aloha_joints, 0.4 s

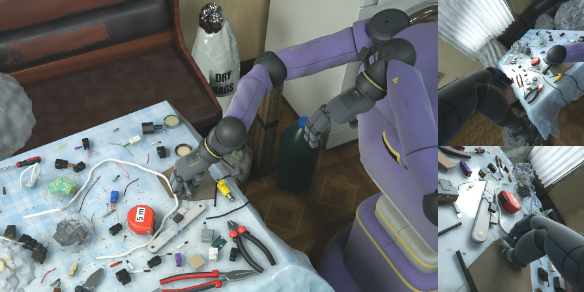R joints 77 28 -62 84 28 -82 50, 697 -208 21, 2 -15 -99, 99 -11 3, 7, tips 17 29 105, 26 51 106, 7 51 106. L joints 123 10 -64 105 76 -116 88, 468 3 328, 0 0 -100, -100 0 0, 83, tips 17 11 104, 26 -92 107, 7 -92 107. Torso joints 181. Camera 1133 733 1315, -33 -59 -74, -90 44 4
[2.142, 0.168, -1.116, 1.838, 1.334, -2.025, 1.539, 1.00, 0.017, 0.011, 0.104, 0.026, -0.092, 0.107, 0.007, -0.092, 0.107, 1.340, 0.491, -1.074, 1.463, 0.496, -1.430, 0.871, 0.08, 0.017, 0.029, 0.105, 0.026, 0.051, 0.106, 0.007, 0.051, 0.106, 0.181]

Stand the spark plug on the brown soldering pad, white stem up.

[2.142, 0.168, -1.116, 1.838, 1.334, -2.026, 1.539, 1.00, 0.017, 0.011, 0.104, 0.026, -0.092, 0.107, 0.007, -0.092, 0.107, 1.345, 0.490, -1.072, 1.464, 0.502, -1.438, 0.866, 0.00, 0.020, 0.050, 0.097, 0.026, 0.037, 0.099, 0.007, 0.043, 0.103, 0.181]
